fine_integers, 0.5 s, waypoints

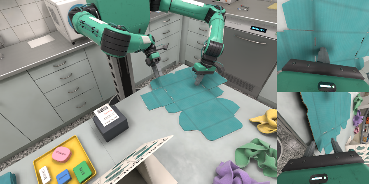R 424 -1 60, 69 -15 -71, 69 -16 71, 56. L 578 155 15, -7 -26 -96, -31 -91 27, 0. Camera 997 -459 625, -64 35 -68, 55 83 -10
42397,-95,5993,19145,15326,6397,5577,57779,15474,1489,28321,-4685,-384,0

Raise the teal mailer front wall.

44715,566,7170,19259,15284,6380,5469,57380,15682,-288,28402,-4733,-647,0
